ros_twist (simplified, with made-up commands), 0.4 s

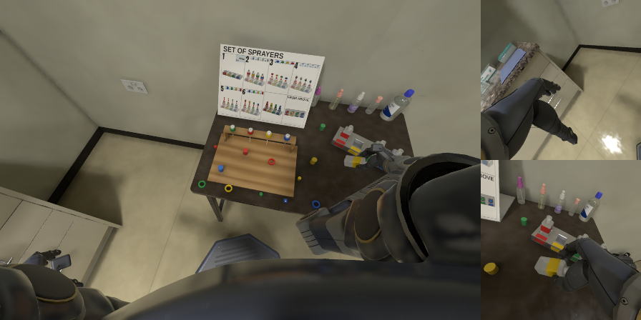R 332 -538 83, 19 21 -96, 71 -71 -2, 28, tips 15 25 124, 24 68 125, 6 68 125, -10 43 56, -22 42 51. L 179 430 164, 0 0 -100, -77 -64 0, 96, tips 15 12 123, 21 -106 124, 4 -106 125, -13 -107 122, -28 -104 102. Base. Camera 94 -15 743, 46 -10 -88, -21 -98 0

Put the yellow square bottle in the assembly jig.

right_twist: {linear: {x: 0.061, y: -0.050, z: 0.034}, angular: {x: -0.49, y: 0.52, z: -0.02}}
right_gripper: {position: 0.013}
right_thumb: {thumb_x: -0.003, thumb_y: -0.002, thumb_z: 0.002}
right_index: {index_x: 0.000, index_y: 0.000, index_z: 0.000}
right_middle: {middle_x: 0.000, middle_y: 0.000, middle_z: 0.000}
right_ring: {ring_x: 0.000, ring_y: 0.000, ring_z: 0.000}
right_little: {little_x: 0.000, little_y: 0.000, little_z: 0.000}
left_twist: {linear: {x: 0.000, y: 0.000, z: 0.000}, angular: {x: 0.00, y: 0.00, z: 0.00}}
left_gripper: {position: 0.096}
left_thumb: {thumb_x: 0.000, thumb_y: 0.000, thumb_z: 0.000}
left_index: {index_x: 0.000, index_y: 0.000, index_z: 0.000}
left_middle: {middle_x: 0.000, middle_y: 0.000, middle_z: 0.000}
left_ring: {ring_x: 0.000, ring_y: 0.000, ring_z: 0.000}
left_little: {little_x: 0.000, little_y: 0.000, little_z: 0.000}
cmd_vel: {linear: {x: 0.000, y: 0.000}, angular: {z: 0.000}}
